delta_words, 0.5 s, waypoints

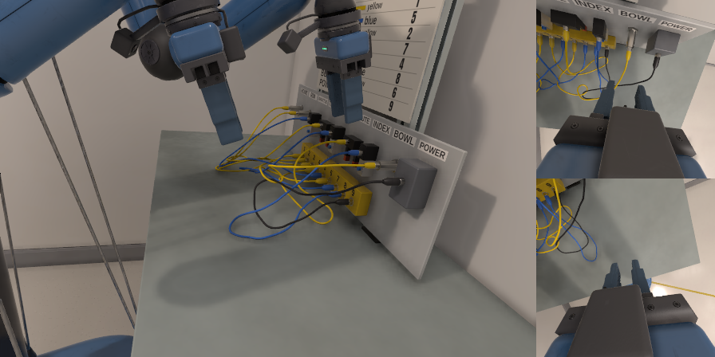R -37 107 412, 38 93 4, 10 0 -99, 23. L 145 90 556, 31 95 8, 26 0 -97, 39. Base. Camera 362, 4 38 92, 99 -12 0

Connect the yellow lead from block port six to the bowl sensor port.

R right 1 L left 10 up 2 near 3 tipaway 0 B500500500
